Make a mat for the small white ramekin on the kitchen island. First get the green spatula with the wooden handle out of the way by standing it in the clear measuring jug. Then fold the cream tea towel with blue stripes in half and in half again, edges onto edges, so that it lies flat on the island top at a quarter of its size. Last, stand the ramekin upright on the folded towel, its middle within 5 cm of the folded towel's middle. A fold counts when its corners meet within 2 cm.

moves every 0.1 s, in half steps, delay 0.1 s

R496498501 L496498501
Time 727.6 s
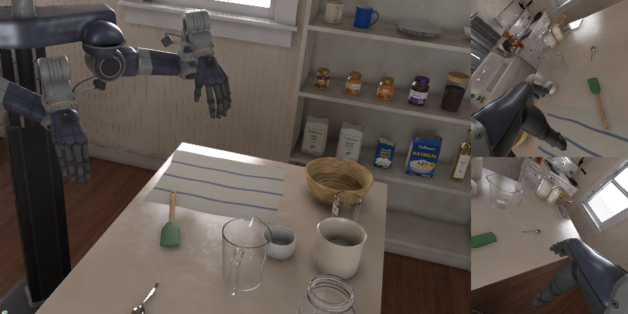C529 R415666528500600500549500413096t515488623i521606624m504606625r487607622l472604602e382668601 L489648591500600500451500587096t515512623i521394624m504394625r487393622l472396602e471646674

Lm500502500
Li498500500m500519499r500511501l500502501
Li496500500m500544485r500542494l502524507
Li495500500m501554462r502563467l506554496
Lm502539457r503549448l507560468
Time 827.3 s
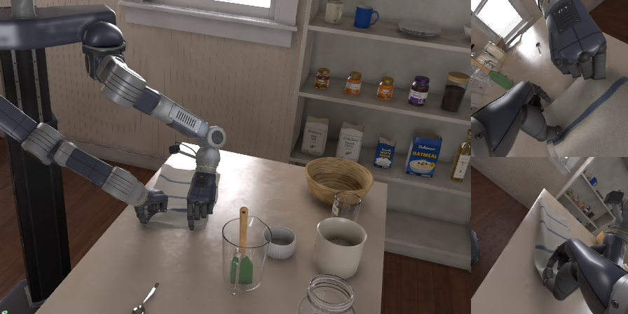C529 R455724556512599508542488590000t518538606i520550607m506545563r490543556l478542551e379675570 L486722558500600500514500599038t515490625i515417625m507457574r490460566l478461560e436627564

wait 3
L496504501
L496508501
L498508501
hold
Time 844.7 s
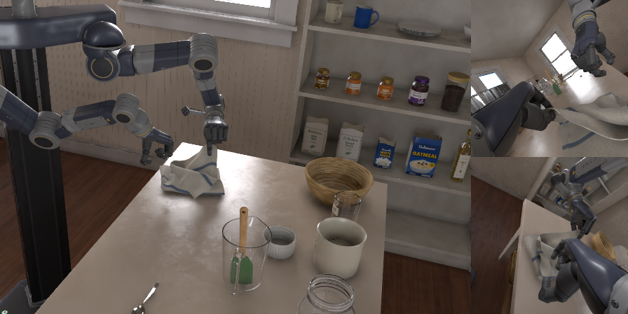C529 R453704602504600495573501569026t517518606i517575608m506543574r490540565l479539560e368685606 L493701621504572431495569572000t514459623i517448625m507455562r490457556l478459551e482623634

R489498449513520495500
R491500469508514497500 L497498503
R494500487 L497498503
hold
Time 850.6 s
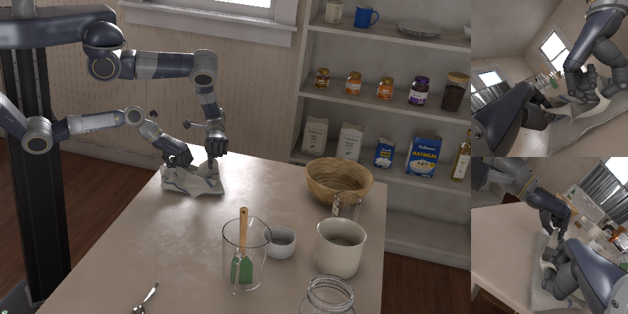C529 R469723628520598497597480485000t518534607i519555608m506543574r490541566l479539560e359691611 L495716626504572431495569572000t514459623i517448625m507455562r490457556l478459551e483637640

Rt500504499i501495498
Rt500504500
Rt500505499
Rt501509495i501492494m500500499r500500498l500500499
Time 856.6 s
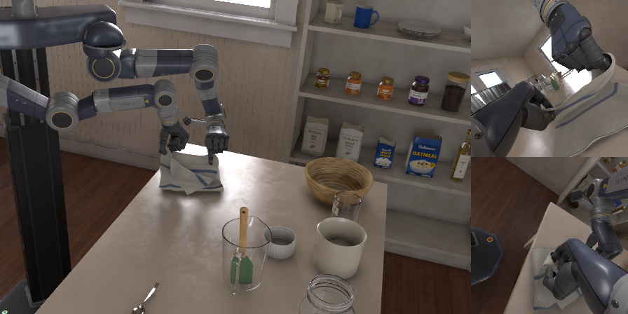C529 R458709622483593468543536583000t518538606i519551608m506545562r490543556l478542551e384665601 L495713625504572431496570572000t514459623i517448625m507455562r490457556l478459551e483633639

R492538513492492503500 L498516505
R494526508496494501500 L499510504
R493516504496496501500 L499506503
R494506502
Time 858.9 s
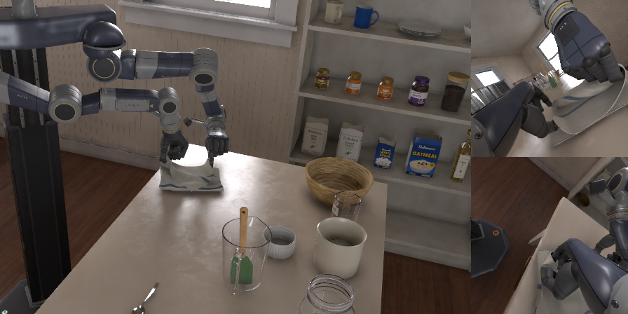C529 R457718624483590461536543583000t518538606i519551608m506545562r490543556l478542551e385659603 L495716630502575433496567574018t515476624i515430625m507457574r490460566l479461559e483636641

R496508501 L496480537522510501500
R496506499 L497466516526512502500
L499454492530516502500
R495500498 L499454477531516504500
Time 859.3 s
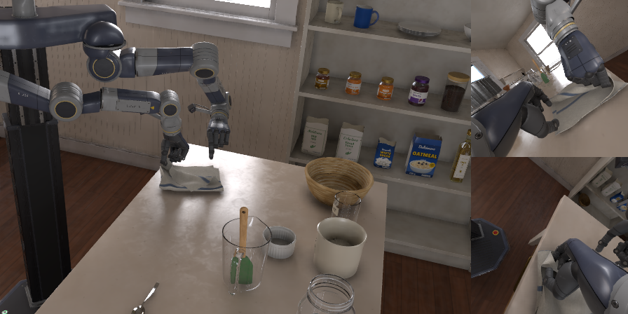C529 R458720625483590461536543583000t518538606i519551608m506545562r490543556l478542551e386657602 L494711637497584446502554584018t515476624i515430625m507457574r490460566l479461559e483629638

L497460472531516504500
R494500500 L493474462531516504500e479476403
L488490451531516504500
L482500443530516502500
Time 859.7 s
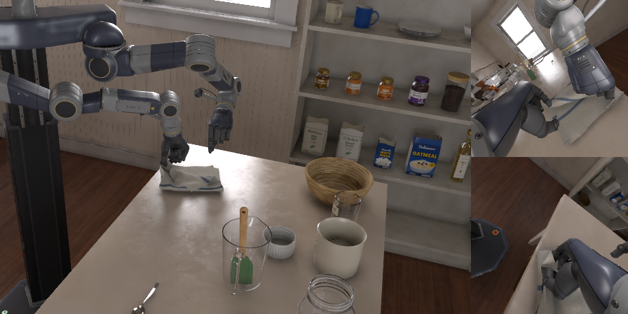C529 R458721624483590461537543583000t518538606i519551608m506545562r490543556l478542551e386657602 L494704632488595469511532594018t515476624i515430625m507457574r490460566l479461559e480620618

L479502439530516502500
L479504439530516502500
L479506439530516502500
L479506439531516504500
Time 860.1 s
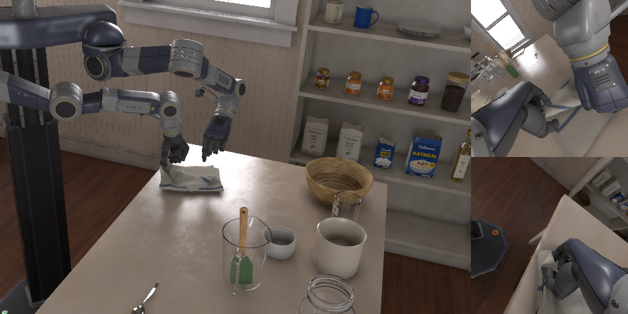C529 R458721624483590461536543583000t518538606i519551608m506545562r490543556l478542551e386657602 L490704619484599495523509597018t515476624i515430625m507457574r490460566l479461559e471617596

L480506441531516504500e441498432
L479506439530516502500
L479506439530516502500
L479506444530514502500
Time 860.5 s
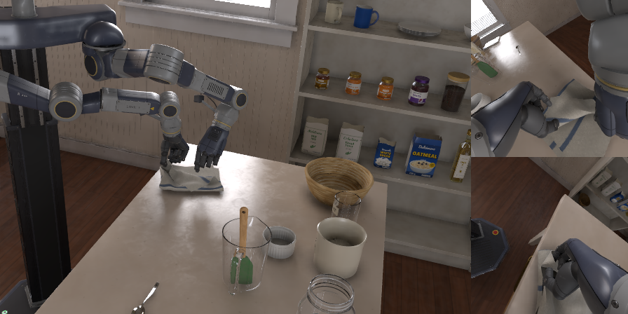C529 R458721624483590461536543583000t518538606i519551608m506545562r490543556l478542551e386657602 L486706606482596521535487593018t515476624i515430625m507457574r490460566l479461559e457616580

L480506448526514502500
L485504463520510502500
L490502478511506502500
L495500491504502501500
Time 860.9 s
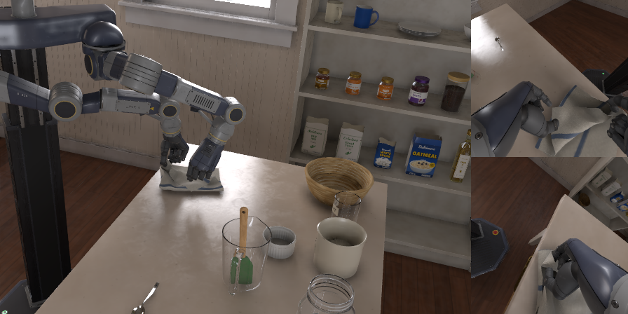C529 R458721624483590461537543583000t518538606i519551608m506545562r490543556l478542551e386657602 L483707596483589541544469584018t515476624i515430625m507457574r490460566l479461559e445620570

hold
L496500501500500500500
hold
L497498499
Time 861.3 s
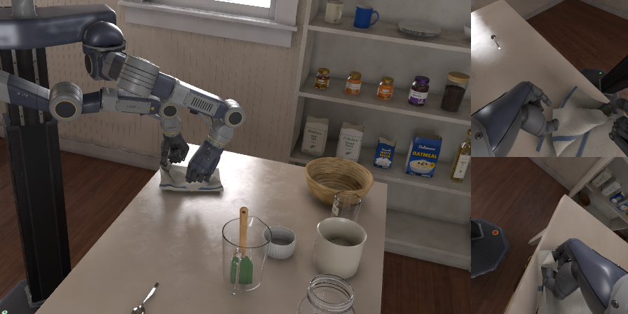C529 R458721624483590461537543583000t518538606i519551608m506545562r490543556l478542551e386657602 L483708595483588544545468583018t515476624i515430625m507457574r490460566l479461559e444621569

hold
L499496504497498499500t500497500i500503500e508494506
R496496501502502499500 L502494512495496498500t501487497i502512497m500500498r500500498l500500499e514490510
R497492499504504499500 L507490525489494498500t500495499i500505499m499500500r500500499l500500501e523484517
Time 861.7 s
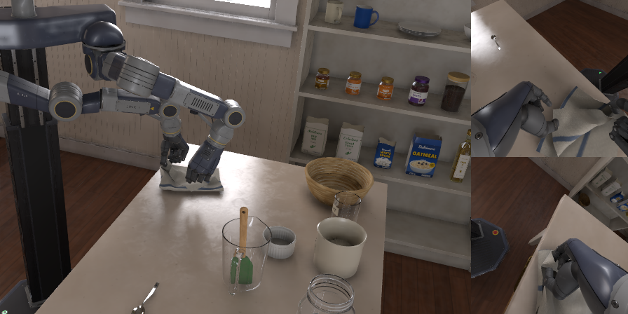C529 R458721624483590461537543583000t518538606i519551608m506545562r490543556l478542551e386657602 L483708595483589543545468583017t515475624i515431625m507457574r490460566l479461559e445620570

R497490497505504496500 L511486538482488496500t499503501i499497501r500500501l500500501
R499488498505504496500 L515482550477484495500t499507502r500500501
R497486499505506496500 L519480555473482495500m500500501
R499484496507506496500 L520480557472482493500
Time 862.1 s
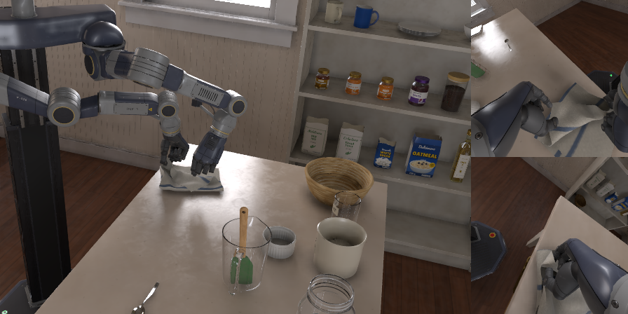C529 R458719624483592465540539583000t518538606i519551608m506545562r490543556l478542551e385661602 L486705602482594530537478590013t515473624i515433625m506457574r490460566l479461560e452616575

R499488496507506496500 L520480557472482493500
R500486494507506496500 L517482555473482495500
R498486494507506496500 L513484557475482494500e553490568
R500484494507506496500 L509490556475482494500e552502571
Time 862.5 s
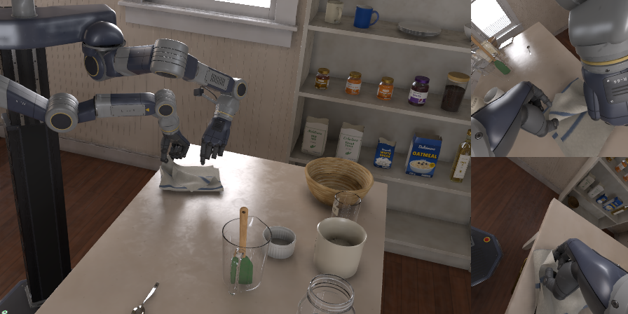C529 R459716623485594470545533583000t518538606i519551608m506545562r490543556l478542551e383666601 L491701614485599507523497597015t515474625i515432626m506457574r490460566l479461560e464613588

R503480490507506496500 L503500558472482493500e548516566
R506478485509508495500 L497510558472482493500
R508474480512510492500 L489518559473482495500
R509472478512512492500 L485522560473482495500
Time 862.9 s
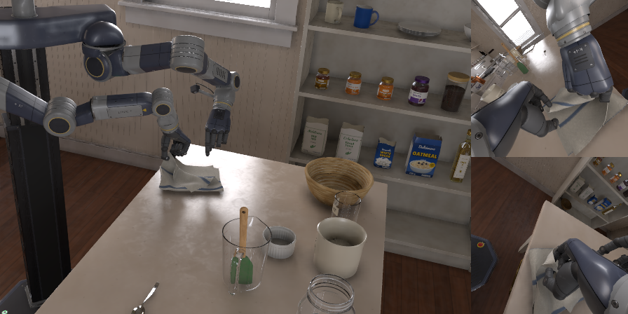C529 R461712621487596477551526582000t518538606i519551608m506545562r490543556l478542551e382669600 L492701626491598484509517598015t515474625i515432626m506457574r490460566l479461560e474615604

R511472477512512492500 L481526562475480494500
R509472478513510494500 L480526560475482494500e528540594
R508474480511510494500 L481524555475484494500e520540595
R507478483508508493500 L484520546479486495500e511534581
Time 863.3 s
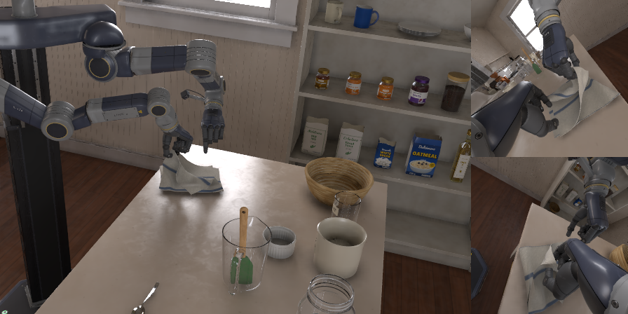C529 R464707617491599488559515580000t518538606i519551608m506545562r490543556l478542551e381671598 L489707638499593463496536593015t515474625i515432626m506457574r490460566l479461560e482624624

R504486488507504496500 L489514529486490496500
R500492494504502499500 L493506515
hold
L496498501500500500500
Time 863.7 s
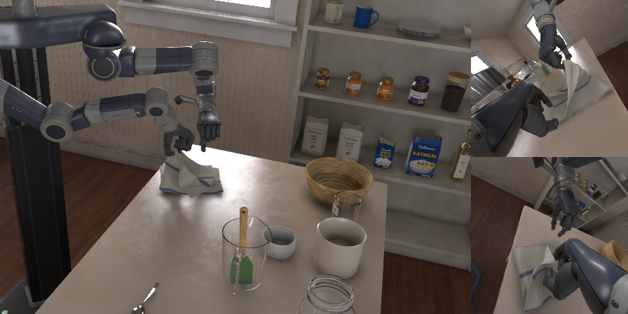C529 R466703614494600493562509578000t518538606i519551608m506545562r490543556l478542551e381671596 L487710645505588453491547588015t515474625i515432626m506457574r490460566l479461560e483629636

hold
hold
R497498503499500498500
R496498501 L497500499
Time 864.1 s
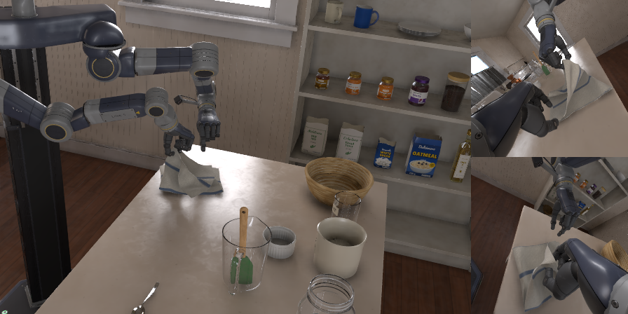C529 R466703614494600493562509578000t518538606i519551608m506545562r490543556l478542551e381671596 L487710645505588453491547588015t515474625i515432626m506457574r490460566l479461560e483629637

L496500493501500502500
L491502486500500506500
L485504475498500513500
L482508466497500516500
